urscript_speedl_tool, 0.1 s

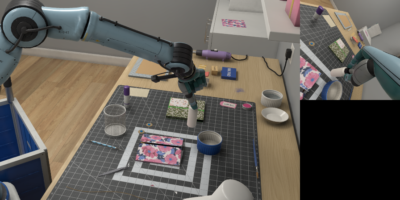R 173 653 1091, 36 93 -3, 8 0 100, 10, tips 18 36 148, 19 73 150, 8 54 75, -12 49 67, -26 49 61. Camera 814, 1 51 86, 100 -3 0

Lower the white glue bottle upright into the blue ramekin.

speedl(in_tool([-0.130, -0.104, 0.048, 0.11, -0.02, 0.19]), a=5)
rq_move(255)
set_thumb([0.000, 0.000, 0.000])
set_index([0.000, 0.000, 0.000])
set_middle([0.000, 0.000, 0.000])
set_ring([0.000, 0.000, 0.000])
set_little([0.000, 0.000, 0.000])
